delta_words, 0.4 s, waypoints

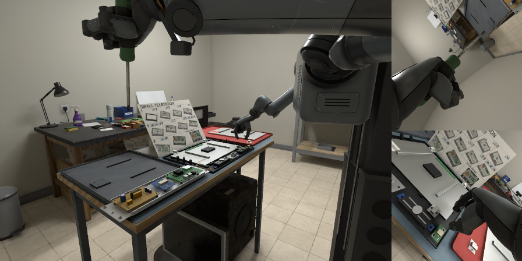R 261 302 1173, 0 100 0, -92 0 40, 17, tips 16 23 124, 26 70 125, 6 44 74, -13 40 66. L -189 -84 390, -98 12 -12, 11 -13 -99, 0, tips 23 -36 94, 25 -44 66, 6 -38 65, -13 -38 60. Base. Camera 370, 0 22 98, 100 1 0

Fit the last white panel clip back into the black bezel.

R right 16 up 3 away 26 ccw 17 open 1t500499499i500500500m500500501r500500501 L right 0 tipaway 0t500499500i500499498m500501494r500500500 B500500500
